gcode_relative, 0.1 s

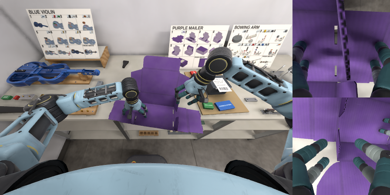R 392 -185 139, 0 20 -98, -1 98 20, 44, tips 19 -30 131, 19 30 131, -19 30 131, -19 -30 131. L 385 66 14, 1 0 -100, 12 99 1, 112, tips 18 64 131, 19 -65 131, -19 -68 130, -19 63 132. Base. Head 0 55. Camera 122 -3 541, 57 0 -82, 0 -100 0

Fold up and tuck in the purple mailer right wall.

T1 G91 G1 X5.8 Y5.8 Z-5.7 A-2.1 B0.0 C0.0 S44.3
T2 G91 G1 X-0.1 Y2.6 Z-0.9 A-0.4 B0.0 C1.2 S111.1
